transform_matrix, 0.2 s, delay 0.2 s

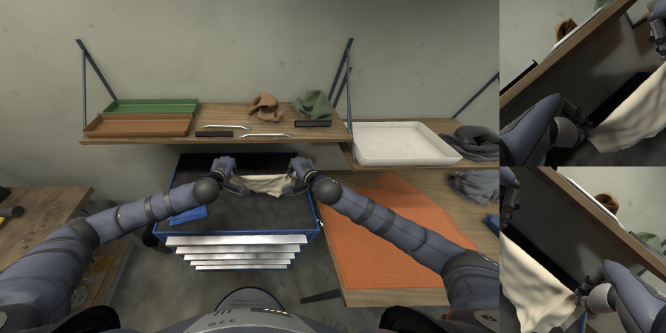R 549 -162 1132, 42 9 -90, 88 18 43, 0, tips 14 37 126, 21 50 125, 4 51 126, -13 46 122, -28 49 110. L 551 69 1132, 42 -8 -90, -89 18 -43, 0, tips 14 -40 125, 25 -49 125, 5 -52 125, -13 -47 122, -27 -49 109. Base. Head 0 49. Camera 128 0 1648, 66 0 -75, 0 -100 0
right matrix: -0.203 0.883 0.422 0.549 0.979 0.184 0.087 -0.162 -0.001 0.431 -0.902 1.132; gripper: 0.000; thumb: 0.014 0.037 0.126; index: 0.021 0.050 0.125; middle: 0.004 0.051 0.126; ring: -0.013 0.046 0.122; little: -0.028 0.049 0.110
left matrix: -0.197 -0.886 0.421 0.551 -0.980 0.178 -0.084 0.069 0.000 -0.429 -0.903 1.132; gripper: 0.000; thumb: 0.014 -0.040 0.125; index: 0.025 -0.049 0.125; middle: 0.005 -0.052 0.125; ring: -0.013 -0.047 0.122; little: -0.027 -0.049 0.109
base: 0.000 0.000 0.000
head: 0.001 0.849

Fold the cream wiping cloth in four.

right matrix: -0.203 0.883 0.423 0.549 0.979 0.184 0.087 -0.162 -0.001 0.431 -0.902 1.132; thumb: 0.018 0.065 0.115; index: 0.020 0.037 0.120; middle: 0.005 0.043 0.123; little: -0.028 0.050 0.110
left thumb: 0.017 -0.065 0.115; index: 0.020 -0.036 0.120; middle: 0.005 -0.046 0.122; little: -0.027 -0.050 0.109
head: 0.001 0.848
